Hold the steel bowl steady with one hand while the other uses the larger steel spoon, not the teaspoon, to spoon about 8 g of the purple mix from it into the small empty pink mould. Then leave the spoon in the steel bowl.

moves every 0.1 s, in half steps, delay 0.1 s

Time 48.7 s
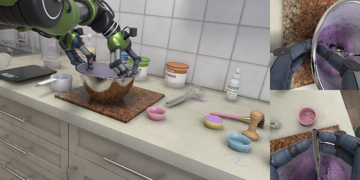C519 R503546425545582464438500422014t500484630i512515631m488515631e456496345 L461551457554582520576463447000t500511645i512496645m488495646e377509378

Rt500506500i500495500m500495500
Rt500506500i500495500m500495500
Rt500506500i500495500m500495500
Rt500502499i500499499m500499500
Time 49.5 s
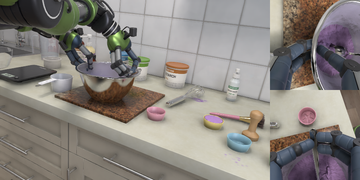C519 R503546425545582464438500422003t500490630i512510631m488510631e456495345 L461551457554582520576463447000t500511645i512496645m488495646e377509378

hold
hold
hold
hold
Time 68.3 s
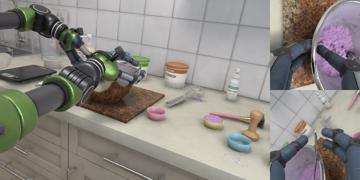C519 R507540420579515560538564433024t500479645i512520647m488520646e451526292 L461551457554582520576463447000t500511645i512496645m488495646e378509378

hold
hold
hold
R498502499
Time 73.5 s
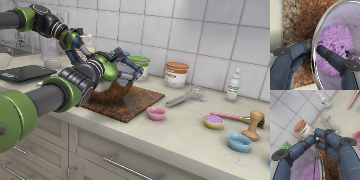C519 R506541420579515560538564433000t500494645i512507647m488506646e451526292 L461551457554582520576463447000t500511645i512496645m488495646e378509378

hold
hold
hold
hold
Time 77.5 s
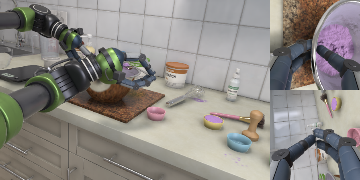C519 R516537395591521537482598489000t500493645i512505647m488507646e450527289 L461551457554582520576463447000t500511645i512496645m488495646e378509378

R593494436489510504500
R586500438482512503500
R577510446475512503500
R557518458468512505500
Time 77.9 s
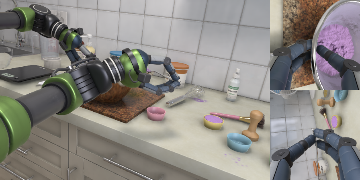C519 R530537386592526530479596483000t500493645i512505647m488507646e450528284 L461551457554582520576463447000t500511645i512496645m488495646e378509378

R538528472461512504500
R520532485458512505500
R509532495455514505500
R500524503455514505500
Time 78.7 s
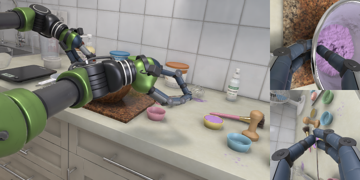C519 R536544382593538501469579447000t500493645i512505647m488507646e453527289 L461551457554582520576463447000t500511645i512496645m488495646e378509378

R490492515473510504500
hold
hold
Rt500520489i500480489m500479488
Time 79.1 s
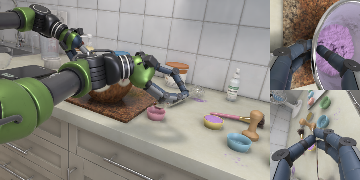C519 R535543385592539491464570438000t500493645i512505647m488507646e454525295 L461551457554582520576463447000t500511645i512496645m488495646e378509378

hold
hold
hold
hold
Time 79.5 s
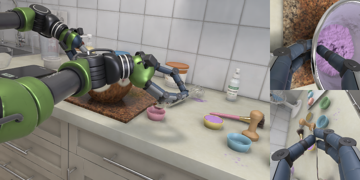C519 R535543385592539491464569437000t500493645i512505647m488507646e454525296 L461551457554582520576463447000t500511645i512496645m488495646e378509378

R497494500497504503500
R496492502492506507500
R494488508485512509500
R491486511480518512500
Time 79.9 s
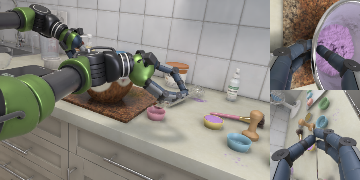C519 R535543385591540488462567437000t500493645i512505647m488507646e454525297 L461551457554582520576463447000t500511645i512496645m488495646e378509378

R490484515476522514500
R488482518473526517500
R487480520471528517500
R487480520471530517500
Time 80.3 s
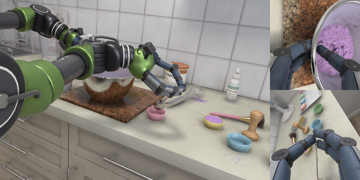C519 R533541387585544472450556434000t500493645i512505647m488507646e455522305 L461551457554582520576463447000t500511645i512496645m488495646e378509378

R487480523471532517500
R487482523472532516500
R487482523473530514500
R488484521474528513500
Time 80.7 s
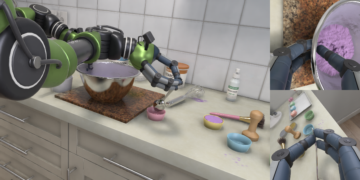C519 R531538390575545451434540436000t500493645i512505647m488507646e458516320 L461551457554582520576463447000t500511645i512496645m488495646e378509378

R489486517480524509500
R493490512485520509500
hold
hold
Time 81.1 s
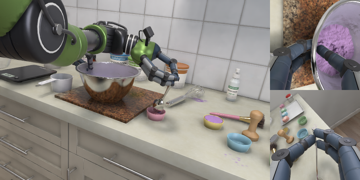C519 R530537393565542437425530441000t500493645i512505647m488507646e461506333 L461551457554582520576463447000t500511645i512496645m488495646e377509378

hold
hold
R498498496500500500500
hold
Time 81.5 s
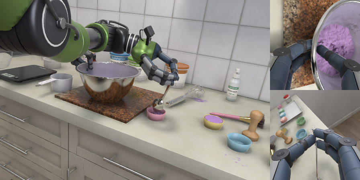C519 R529537393564542436423528442000t500493645i512506647m488507646e461504335 L461551457554582520576463447000t500511645i512496645m488495646e377509378

hold
hold
R502498494504496498500
R504498488508490496500
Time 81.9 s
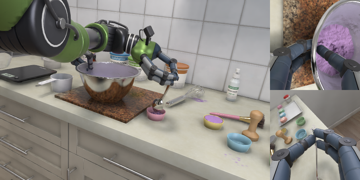C519 R529537393564542436423528442000t500493645i512506647m488507646e461505335 L461551457554582520576463447000t500511645i512496645m488495646e377509378

R507498482517482495500
R509498476522476492500
R513498472529472490500
R514498467533470488500
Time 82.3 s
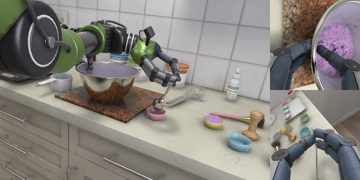C519 R531537391571545446430535438000t500493645i512506647m488507646e460510328 L461551457554582520576463447000t500511645i512496645m488495646e377509378

R512496469534468486500
R511492470535468485500
R509486473538468484500
R506482477539470483500
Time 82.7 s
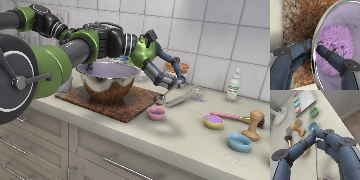C519 R533536388581548468444552435000t500493645i512505647m488507646e457520312 L461551457554582520576463447000t500511645i512496645m488495646e377509378

R501476480539470483500
R498472483539472483500i500480490m500479487
R494466488541474484500
R489464494542474483500
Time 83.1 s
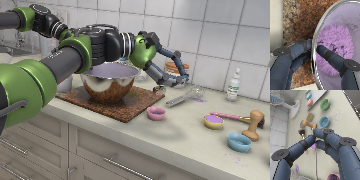C519 R534533386589545491459569441000t500493645i512506647m488506646e454525298 L461551457554582520576463447000t500511645i512496645m488495646e378509378

R480464502543476481500
R468466511542476480500
R446474526541478481500
R425482539536480480500
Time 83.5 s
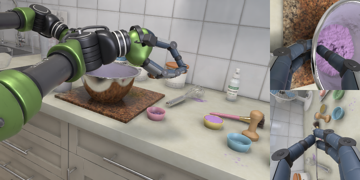C519 R531527387592536513473585454000t500493645i512506647m488506645e452527289 L461551457554582520576463447000t500511645i512496645m488495646e378509378

R406494556529482483500
R395504564521484484500
R392514567513486484500
R396522565507488485500
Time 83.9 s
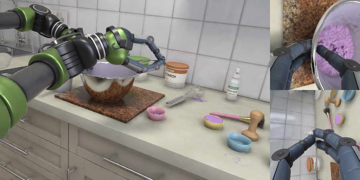C519 R516526396593524526485593466000t500493645i512505647m488506645e450527288 L461551457554582520576463447000t500511645i512496645m488495646e378509378

R410528558503490487500
R426530551499492489500
R446528539498494490500
R460522527496496492500
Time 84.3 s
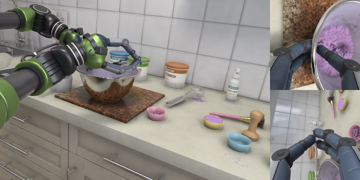C519 R503530405593517532494594466000t500493645i512505647m488506645e448526295 L461551457554582520576463447000t500511645i512496645m488495646e378509378

R476514517
hold
hold
hold
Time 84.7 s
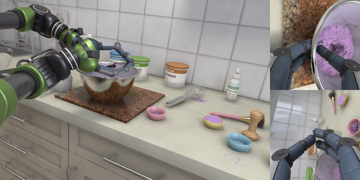C519 R499533408593515532497594465000t500493645i512505647m488506645e447525299 L461551457554582520576463447000t500511645i512496645m488495646e378509378

hold
R501498498494498498500
R504498498489498494500
R508500499480496489500
R510502500473494486500
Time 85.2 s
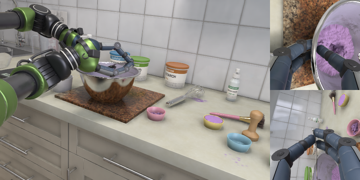C519 R499533409593514533499592462000t500493645i512505647m488506645e447525298 L461551457554582520576463447000t500511645i512496645m488495646e378509378

R511504506467492481500
R508506509462492477500
R507510513460492476500
R502516517462492477500
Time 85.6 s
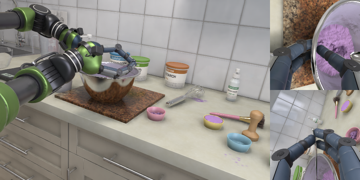C519 R501534410594511534510583446000t500493645i512506647m488506645e448525296 L461551457554582520576463447000t500511645i512496645m488495646e378509378

R499522517471494482500
R493526518482496488500
R492524514
R490524512495498496500
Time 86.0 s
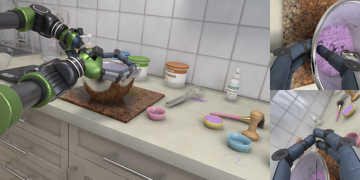C519 R501537413593507535519573434000t500493645i512506647m488506645e448525297 L461551457554582520576463447000t500511645i512496645m488495646e378509378

R492520509
R495514506
R497508503499500502500
R497504500t500520490i500479489m500480489
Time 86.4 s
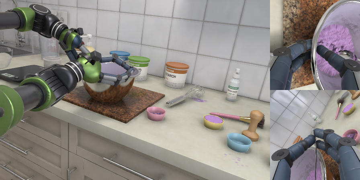C519 R499540415593506535521571433000t500493645i512506647m488506645e448524300 L461551457554582520576463447000t500511645i512496645m488495646e378509378

hold
hold
hold
hold
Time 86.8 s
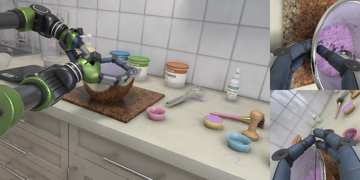C519 R499541415593507535520571433000t500493645i512506647m488506645e448524300 L461551457554582520576463447000t500511645i512496645m488495646e378509378

hold
hold
hold
hold
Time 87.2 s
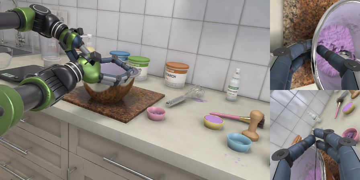C519 R499541415593507535520571433000t500493645i512506647m488506645e448524300 L461551457554582520576463447000t500511645i512496645m488495646e378509378

hold
hold
hold
hold
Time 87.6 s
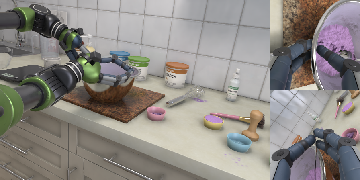C519 R499541415593507535520571433000t500493645i512506647m488506645e448524300 L461551457554582520576463447000t500511645i512496645m488495646e378509378

hold
hold
hold
Rt500520489i500479488m500481489
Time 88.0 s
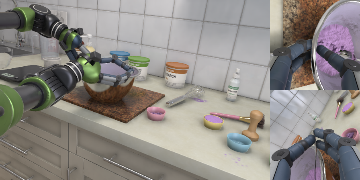C519 R499541415593507535520571433000t500493645i512506647m488506645e448524300 L461551457554582520576463447000t500511645i512496645m488495646e378509378

hold
hold
R501502496
R501504496
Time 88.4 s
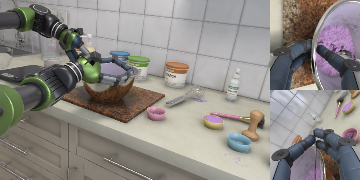C519 R499541415593507535520571433000t500493645i512506647m488506645e448524300 L461551457554582520576463447000t500511645i512496645m488495646e378509378

hold
R501502496t500516492i500483491m500486492
Rt500505498i500494498m500495498
Rt500499500i500501500m500501500
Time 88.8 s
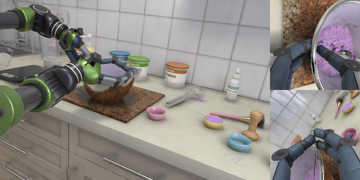C519 R499542415593507535520571433000t500493645i512506647m488506645e448524300 L461551457554582520576463447000t500511645i512496645m488495646e378509378

R500500497t500498500i500502500m500502500
Rt500497499i500503499m500504500
Rt500497499i500504499m500504500
Rt500488500i500513499m500513501
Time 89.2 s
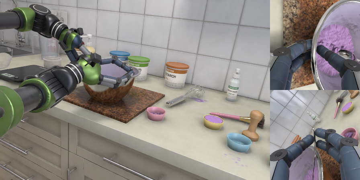C519 R499542415593507535520571433002t500489645i512509647m488509645e448524300 L461551457554582520576463447000t500511645i512496645m488495646e378509378

Rt500485501i500516500m500516501
Rm500512501
hold
hold
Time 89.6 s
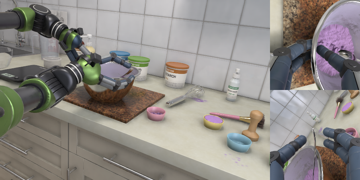C519 R499542415593507535520571433031t500475646i512524647m488523646e448524300 L461551457554582520576463447000t500511645i512496645m488495646e378509378

Rm500501500
Rm500501500 Lt500495498i500505498m500505498
Lt500498499i500502499m500502499
Lt500501500i500499500m500499500
Lt500502500i500498500m500498500
Lt500503500i500497500m500497500
Lt500504500i500496500m500496500
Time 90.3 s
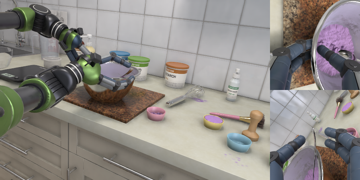C519 R499542415593507535520571433034t500474646i512525647m488525646e448524300 L461551457554582520576463447002t500513645i512494645m488493646e378509378

Lt500512500i500485500m500486500
Lt500519500i500477501m500478500
Lt500517500i500478501m500479500
Lt500510500m500486501
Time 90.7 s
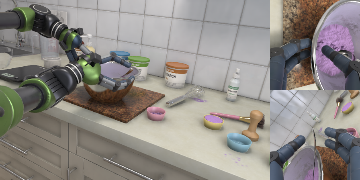C519 R499542415593507535520571433034t500474646i512525647m488525646e448524300 L461551457554582520576463447026t500524645i512482646m488481646e378509378

hold
hold
Lm500499500
hold
R498498496
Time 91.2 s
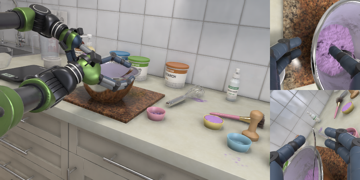C519 R499542415593507535520571433034t500474646i512525647m488525646e448524300 L461551457554582520576463447049t500534645i512468646m488467647e378509378

R491498495
R482498491
R470496486 L494490495
R458494482 L488482493
R449490474 L480470489
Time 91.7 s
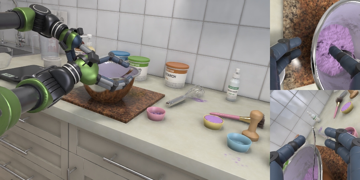C519 R497542414593507535520571433034t500474646i512525647m488525646e448525299 L461551457554582520576463447049t500534645i512468646m488467647e377509378

R445486463 L473458489
R450474450 L466450485
R459464439 L456440485
R474456433 L447436486
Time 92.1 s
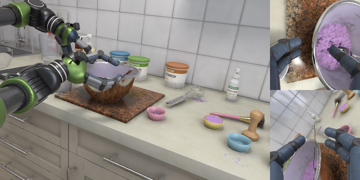C519 R489540409593507535520571433034t500474646i512525647m488525646e446526294 L457546456554582520576463447049t500534645i512468646m488467647e375511376

R486454432 L439434487
R494460441 L435436489
R496468453 L436440490
R498478470 L442450492
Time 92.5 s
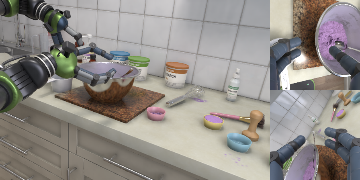C519 R486533399593508535520571433034t500474646i512525647m488525646e447528283 L449536454554582520576463447049t500534645i512468646m488467647e371513374

L455462495
L471476495
hold
hold
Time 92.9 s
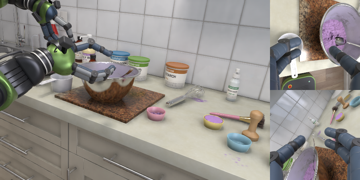C519 R486531396593507535520571433034t500474646i512525647m488525646e447528279 L441529453554582520576463447049t500534645i512468646m488467647e368514373

hold
hold
hold
hold
hold
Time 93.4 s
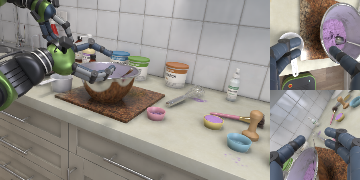C519 R486531396593507535520571433034t500474646i512525647m488525646e447528279 L440529453554582520576463447049t500534645i512468646m488467647e368514373

hold
hold
hold
hold
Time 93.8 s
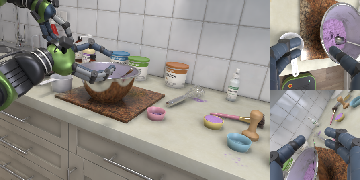C519 R486531396593507535520571433034t500474646i512525647m488525646e447528279 L440529453554582520576463447049t500534645i512468646m488467647e368514373

hold
hold
hold
hold
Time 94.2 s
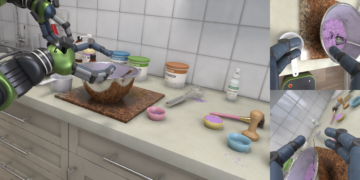C519 R486531396593507535520571433034t500474646i512525647m488525646e447528279 L440529453554582520576463447049t500534645i512468646m488467647e368514373

done
